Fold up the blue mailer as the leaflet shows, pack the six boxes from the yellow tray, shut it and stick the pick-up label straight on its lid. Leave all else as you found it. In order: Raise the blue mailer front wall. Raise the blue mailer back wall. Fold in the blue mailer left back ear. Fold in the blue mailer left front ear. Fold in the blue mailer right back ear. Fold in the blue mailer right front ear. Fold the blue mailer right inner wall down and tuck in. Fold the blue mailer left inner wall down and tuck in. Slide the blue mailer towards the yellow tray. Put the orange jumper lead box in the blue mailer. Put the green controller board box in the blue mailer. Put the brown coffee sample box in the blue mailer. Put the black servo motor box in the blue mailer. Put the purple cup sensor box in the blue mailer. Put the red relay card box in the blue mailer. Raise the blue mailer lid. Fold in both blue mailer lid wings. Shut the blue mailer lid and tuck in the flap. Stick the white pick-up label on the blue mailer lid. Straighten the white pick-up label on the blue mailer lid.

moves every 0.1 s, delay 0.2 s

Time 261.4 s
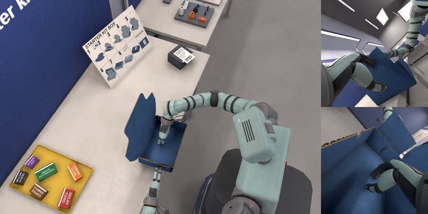C559 R506830398497600498454497411024t513521605i518558605m503558606e577810449 L498812345519554582492584447061t513497604i518424606m503424606e518778241

L495501506499503501500i499500500
Rt500502499 L497500504499502501500
hold
Li500500499
L501499500
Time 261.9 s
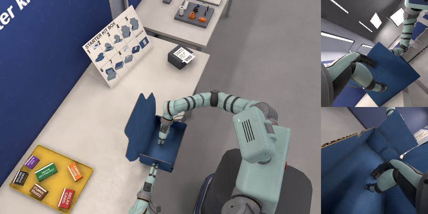C559 R506830398497600498454497411024t513521605i518558605m503558606e577810449 L494813349524557578483582445060t513497604i517424606m503424606e513779247

Rt501502500
hold
hold
L500500501
hold
hold
